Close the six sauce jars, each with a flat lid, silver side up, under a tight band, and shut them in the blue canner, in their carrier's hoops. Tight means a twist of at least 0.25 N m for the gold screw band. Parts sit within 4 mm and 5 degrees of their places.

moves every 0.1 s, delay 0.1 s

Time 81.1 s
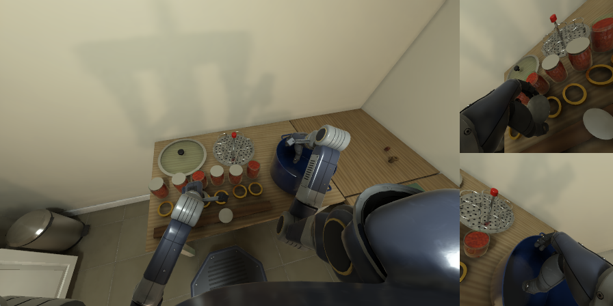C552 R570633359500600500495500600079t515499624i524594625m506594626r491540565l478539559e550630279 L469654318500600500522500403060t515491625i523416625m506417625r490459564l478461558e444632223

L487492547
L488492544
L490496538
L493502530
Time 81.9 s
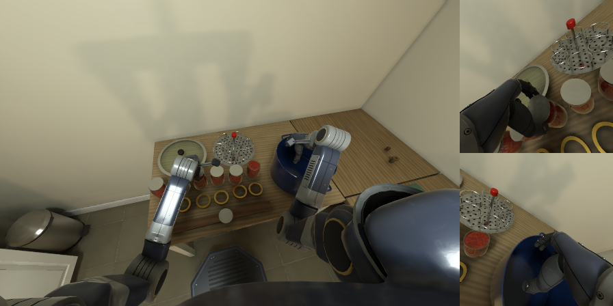C552 R570633359500600500495500600079t515499624i524594625m506594626r491540565l478539559e550630279 L463653346500600499522499403060t515491625i523416625m506417625r490459564l478461558e444631252

hold
hold
hold
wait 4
L499500499
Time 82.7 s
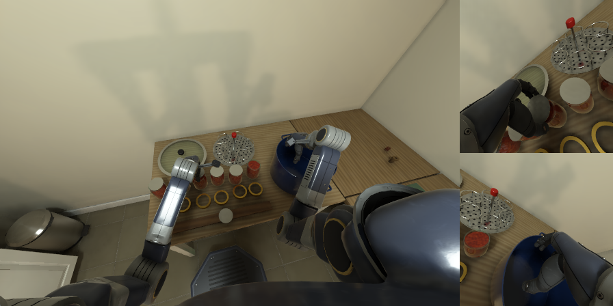C552 R570633359500600500495500600079t515499624i524594625m506594626r491540565l478539559e550630279 L463654346500600500522500403060t515491625i523416625m506417625r490459564l478461558e444631251

hold
hold
L499499499
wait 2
L499503500
L499506500499500500500
L499508499
L500509499
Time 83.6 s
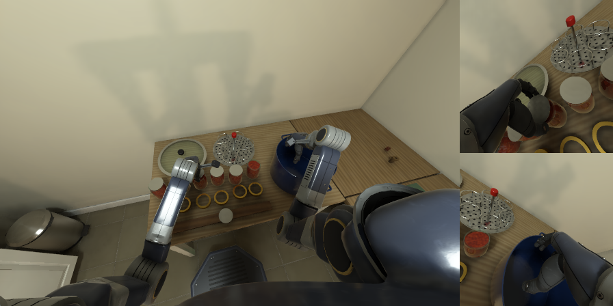C552 R570633359500600500495500600079t515499624i524594625m506594626r491540565l478539559e550630279 L462656346500600499522499403060t515491625i523416625m506417625r490459564l478461558e444631251

L500508499
L499505499
L499504499i500501500m500501500
L500503499
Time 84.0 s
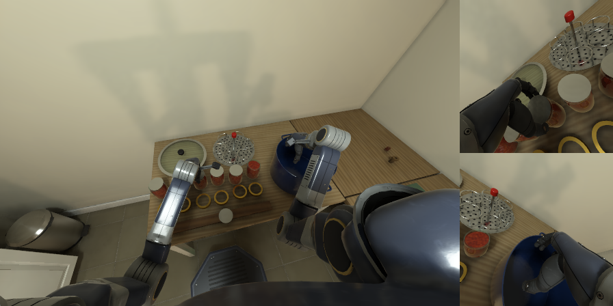C552 R570633359500600500495500600079t515499624i524594625m506594626r491540565l478539559e550630279 L462659346500600499522499403060t515491625i523416625m506416625r490459564l478461558e444632250

hold
L500500498
hold
hold
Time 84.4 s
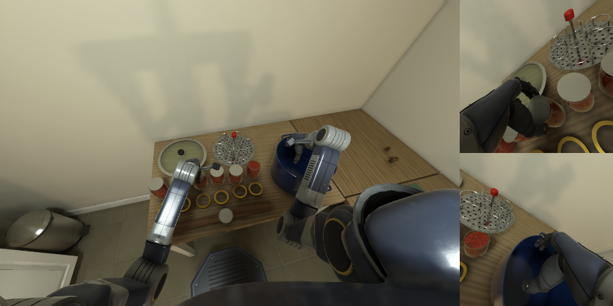C552 R570633359500600500495500600079t515499624i524594625m506594626r491540565l478539559e550630279 L463660346500600499522499403060t515492625i523416625m506416625r490459564l478461558e444632250

R495500498
R489500497500499500500 Li500501500m500501500
R481500496 Lt500501500i500499500m500499500
R475500495500499500500 L499499499t500503500i500497500m500498500
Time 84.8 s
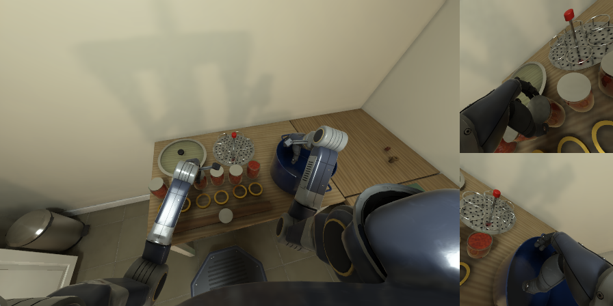C552 R566633358500600500494500600079t515499624i524594625m506594626r491540565l478539559e550631278 L463660346500600499522499403060t515492625i524416625m506416625r490459564l478461558e444632249

R469502490500498500500 L499494498t500504500i500496500m500496500
R463505485500497500500 L496489497t500505500i500495500m500495500
R459509480 L488485494500499500500t500506500i500493500m500492500r500500501l500500501
R458511476500498500500 L477482490
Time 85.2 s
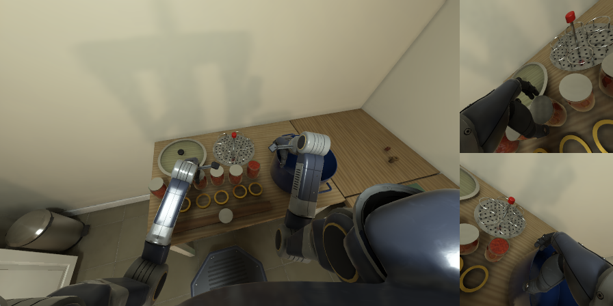C552 R552635354500600500491500600079t515499624i524594625m506594626r491540565l478539559e548632271 L461657345500600499523499403070t515496625i524411626m506411625r490459564l478461558e444632250

R459514472500497500500 L466482485500498499500
R461517468500497500500 L456484481500497500500r500501501l501500501
R463519466500497500500 L450485479500497500500
R465519464500497500500 L448485478500496500500
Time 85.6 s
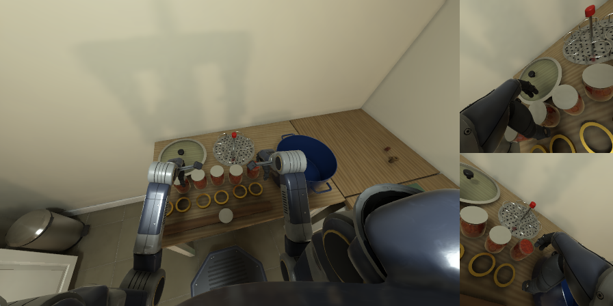C552 R534642341500600500487500599079t515499624i524594625m506594626r491540565l478539559e549633254 L445650339500600499526499403078t515500625i524407626m506407625r490460566l479461559e444632245

R468519462500497501500 L447486478500496500500
R471520461500497501500 L446486478500497501500
R471520462500497500500 L446485478500497501500
R470521463500497500500 L447484478500496500500
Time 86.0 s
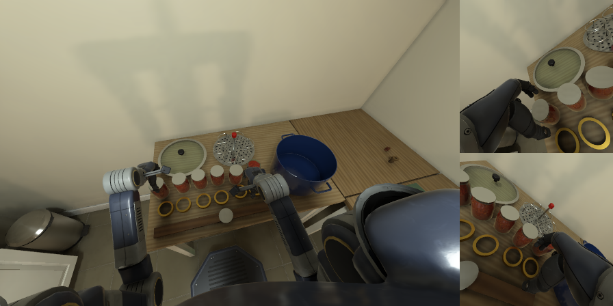C552 R520651325500600500483500598079t515499624i524594625m506594626r491540565l478539559e556629236 L421643330500600499531499405078t515500625i524407626m506406625r490460566l479461560e444633241

R474522466500497500500 L449485479500496500500
R478523470500497500500 L452487481500497501500
R482523477 L458488483500497501500
R486522483500499501500 L464489484500497500500
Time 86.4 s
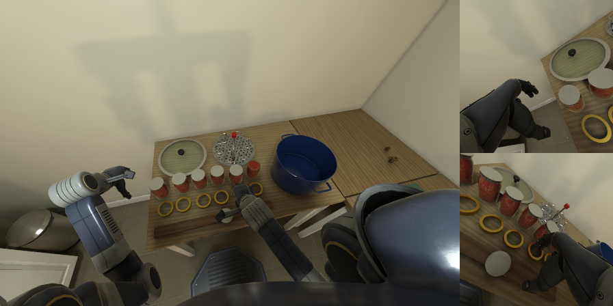C552 R509661312501600500478500598079t515499624i524594625m506594626r491540565l478539559e564624227 L399637321500600500536500407078t515500625i524407626m506406625r490460566l479461560e441632245

R492521489 L470491487500498500500
R496519493500499500500 L476493491500498501500
R498514497 L485495494
R500509499 L492496496
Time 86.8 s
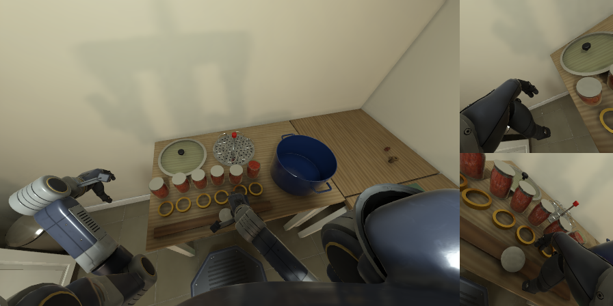C552 R505670307500600500477500597079t515499624i524594625m506594626r491540565l478539559e566622225 L386634316500600500539500408078t515500625i524407626m506406625r490460566l479461560e437631250

R501504499 L496498498
R501502499 L498499499
hold
hold
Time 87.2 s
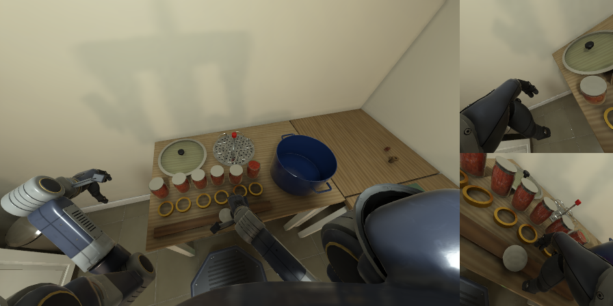C552 R505672307500600500477500597079t515499624i524594625m506594626r491540565l478539559e566622224 L384633316500600500539500408078t515500625i524407626m506406625r490460566l479461560e435631251

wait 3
L502499499
L503499499
hold
hold
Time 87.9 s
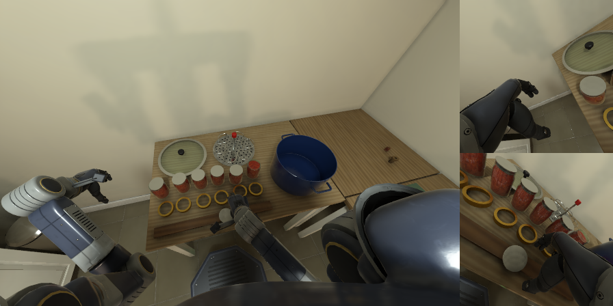C552 R505672307500600500477500597079t515499624i524594625m506594626r491540565l478539559e566622224 L385633316500600500539500408078t515500625i524407626m506406625r490460566l479461560e435631251

hold
R500506499
R499512498
R500516498
R500516499
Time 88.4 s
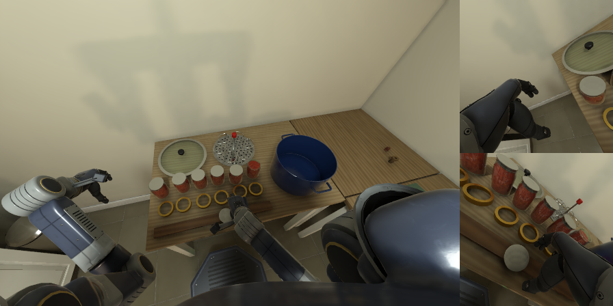C552 R505675307500600500477500597079t515499624i524594625m506594626r491540565l478539559e565622224 L385633316500600500539500408078t515500625i524407626m506406625r490460566l479461560e436631251

R501513499
R500508499
R494505498
R488502497
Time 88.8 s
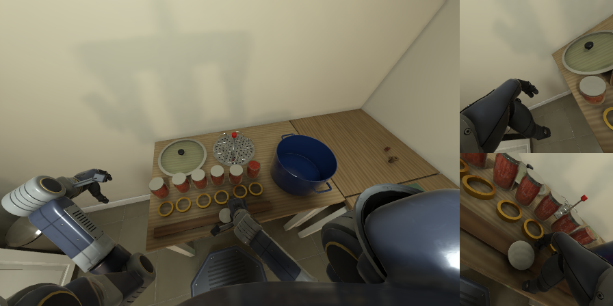C552 R505680307500600500477500597079t515499624i524594625m506594626r491540565l478539559e565623224 L385633316500600500539500408078t515500625i524407626m506406625r490460566l479461560e435631251

R486500497
R487500497
R489500497
R492500497
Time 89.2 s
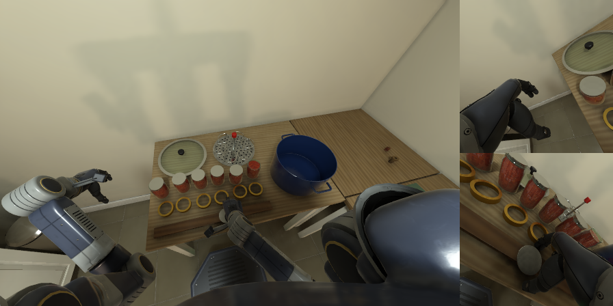C552 R499681306500600500477500597079t515499624i524594625m506594626r491540565l478539559e564625228 L385633316500600500539500408078t515500625i524407626m506406625r490460566l479461560e436631251

R496500497
hold
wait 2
Rt500507500i500492500m500492500
Ri500490500m500490500
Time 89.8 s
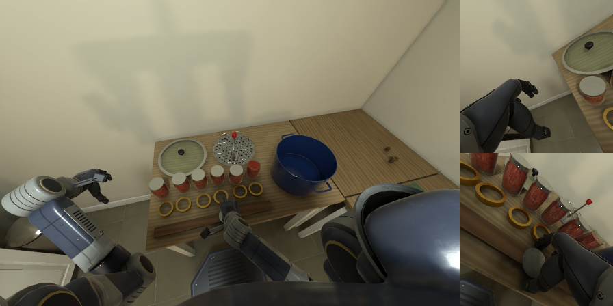C552 R496681305500600500477500597079t515499624i524594625m506594626r491540565l478539559e563625229 L385633316500600500539500408078t515500625i524407626m506406625r490460566l479461560e436631251

Rt500506500i500495500m500495500
hold
Rt500503500i500499500m500499500
Rt500504500i500497500m500497500
Rt500502500i500499500m500499500
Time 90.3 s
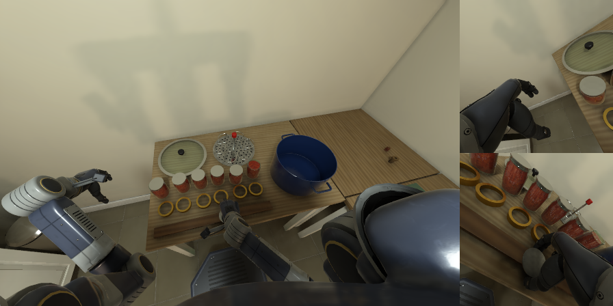C552 R496681305500600500477500597064t515507624i524586625m506586626r491540565l478539559e563625229 L385633316500600500539500408078t515500625i524407626m506406625r490460566l479461560e436631251

Rt500501500m500499500
Rt500501500i500499500
Ri500499500
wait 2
R500498499
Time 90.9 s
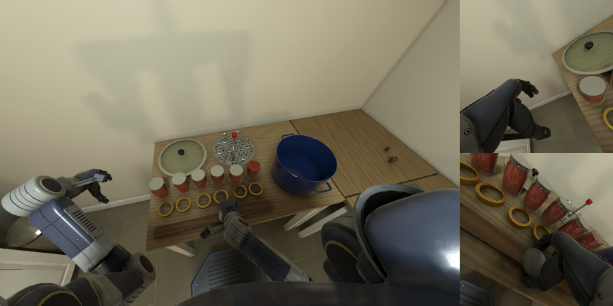C552 R496681305500600500477500597060t515509624i524584625m506584626r491540565l478539559e563625229 L385633316500600500539500408078t515500625i524407626m506406625r490460566l479461560e436631251

R500494500
R500488500
R500482499
R501476500
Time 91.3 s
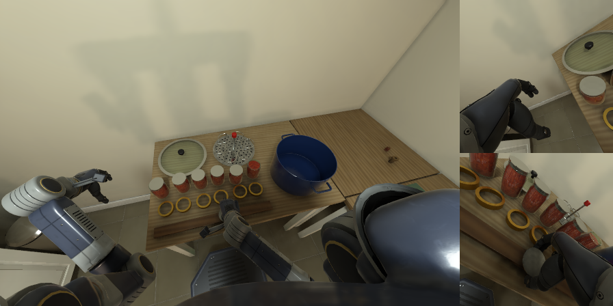C552 R496678305500600500477500597060t515509624i524584625m506584626r491540565l478539559e563625229 L385633316500600500539500408078t515500625i524407626m506406625r490460566l479461560e436631251

R504470502
R507465508
R511463516
R517467526
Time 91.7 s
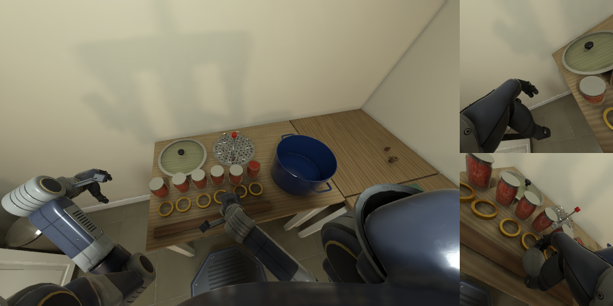C552 R498664308500600500477500597060t515509624i524584625m506584626r491540565l478539559e563626230 L385633316500600500539500408078t515500625i524407626m506406625r490460566l479461560e436631251

R522475536
R525483541
R527489542
R528493542
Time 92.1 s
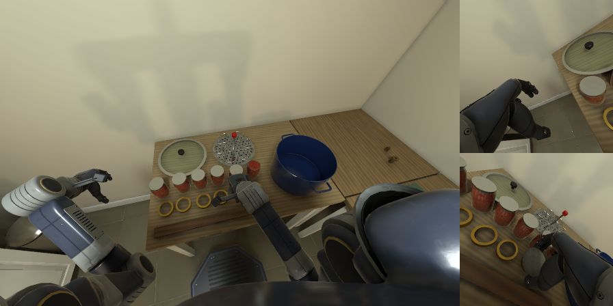C552 R508654324500600500477500597060t515509624i524584625m506584626r491540565l478539559e557629238 L385633316500600500539500408078t515500625i524407626m506406625r490460566l479461560e436631251

R528494542
R527494543
R527496543
R526496540
